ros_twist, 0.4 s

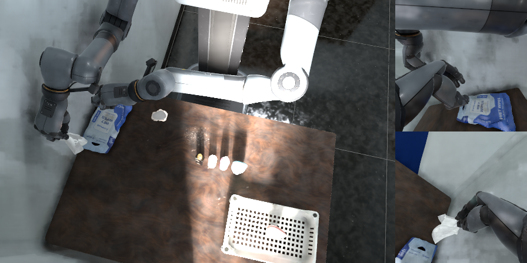R 583 -347 230, 10 -11 -99, 98 -15 11, 0, tips 13 42 123, 24 51 125, 6 49 126, -13 48 121. L 432 -282 171, 4 -42 -91, -33 85 -41, 30, tips 17 -23 123, 26 -70 124, 6 -70 125, -13 -40 66. Camera 762 92 1019, -33 -8 -94, -23 97 0

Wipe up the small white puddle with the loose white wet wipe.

right_twist: {linear: {x: 0.000, y: 0.000, z: 0.000}, angular: {x: 0.00, y: 0.00, z: 0.00}}
right_gripper: {position: 0.000}
right_thumb: {thumb_x: 0.000, thumb_y: 0.000, thumb_z: 0.000}
right_index: {index_x: 0.000, index_y: 0.000, index_z: 0.000}
right_middle: {middle_x: 0.000, middle_y: 0.000, middle_z: 0.000}
right_ring: {ring_x: 0.000, ring_y: 0.000, ring_z: 0.000}
left_twist: {linear: {x: -0.002, y: 0.000, z: 0.000}, angular: {x: 0.00, y: 0.00, z: 0.00}}
left_gripper: {position: 0.031}
left_thumb: {thumb_x: 0.000, thumb_y: 0.000, thumb_z: 0.000}
left_index: {index_x: 0.000, index_y: 0.000, index_z: 0.000}
left_middle: {middle_x: 0.000, middle_y: 0.000, middle_z: 0.000}
left_ring: {ring_x: 0.000, ring_y: 0.000, ring_z: 0.000}
